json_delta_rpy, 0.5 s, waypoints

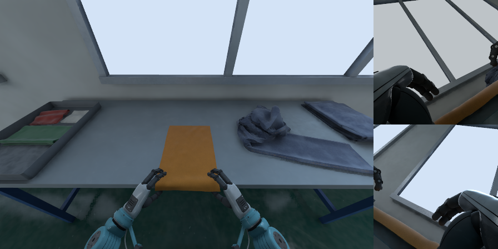R 407 -102 13, 69 55 -48, 47 17 87, 65, tips 15 7 125, 21 86 125, 4 88 125. L 407 100 13, 69 -54 -48, -47 17 -87, 70, tips 15 -4 125, 21 -88 125, 4 -89 125. Base. Head 0 40. Camera 182 0 502, 77 0 -64, 0 -100 0

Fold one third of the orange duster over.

{"right": {"position": {"x": 0.8, "y": -1.3, "z": 12.1}, "grip": 0.47, "thumb": {"thumb_x": 0.1, "thumb_y": 11.1, "thumb_z": -0.2}, "index": {"index_x": 0.0, "index_y": -12.1, "index_z": 0.0}, "middle": {"middle_x": 0.0, "middle_y": -10.9, "middle_z": 0.1}}, "left": {"position": {"x": 0.6, "y": 2.4, "z": 11.8}, "rotation": {"roll": 0.2, "pitch": 0.1, "yaw": 0.1}, "grip": 0.50, "thumb": {"thumb_x": 0.0, "thumb_y": -12.0, "thumb_z": 0.1}, "index": {"index_x": 0.0, "index_y": 11.9, "index_z": 0.0}, "middle": {"middle_x": 0.0, "middle_y": 11.5, "middle_z": 0.0}}}
